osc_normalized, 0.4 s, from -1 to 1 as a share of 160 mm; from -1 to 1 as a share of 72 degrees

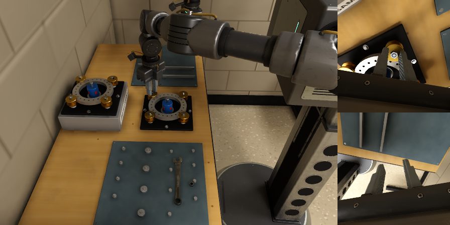R 410 -382 159, 0 0 -100, 50 -87 0, 36. L 547 -89 57, 1 0 -100, -58 -81 -1, 21. Base. Camera 399 752 727, 7 -73 -68, -100 -10 0

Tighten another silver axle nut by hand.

[0.000, 0.000, 0.000, 0.000, 0.000, 0.000, 0.35, -0.002, 0.003, -0.002, -0.006, -0.001, 0.248, 0.62, 0.000, 0.000, 0.000]
